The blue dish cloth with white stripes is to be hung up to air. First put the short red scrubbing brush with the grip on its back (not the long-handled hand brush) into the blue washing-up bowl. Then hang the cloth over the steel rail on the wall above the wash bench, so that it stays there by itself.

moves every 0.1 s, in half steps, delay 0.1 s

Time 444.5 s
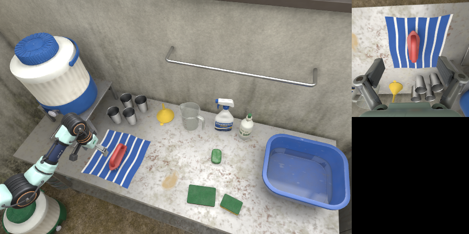C555 R387734370500600500406500534096e339700316

hold
B504498503
B516492509
B530484518
B541478524
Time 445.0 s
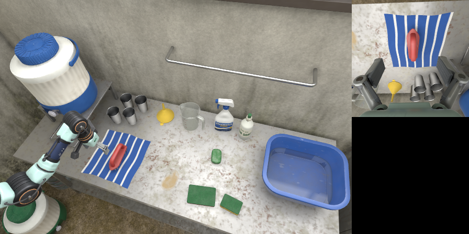C555 R388734375500600500405500532096e341700318

B545477527
B542479525
B532483519
B518490511
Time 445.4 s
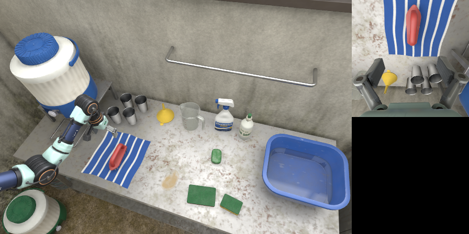C555 R395734395500600500403500525096e351700334

hold
hold
hold
hold
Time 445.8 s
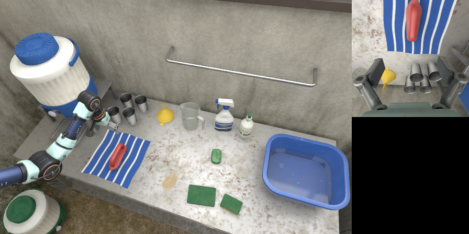C555 R396734398500600500403500524096e354700339

hold
R500502500
R499510498506500494500
R497524495511502492495
R493550488507504496500
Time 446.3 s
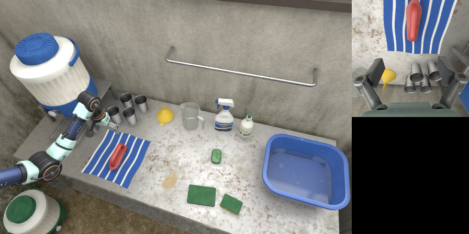C555 R396735398501600502403501524096e353701338

R494574485500506500489
R492592481496506502500
R488602477496506505496
R488598477496506505500
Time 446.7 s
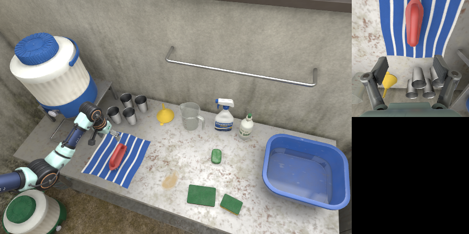C555 R394749395503600503404502527085e350706332

R490586481495506503500
R495558487498504501500
R496536493500504500500
R498516496
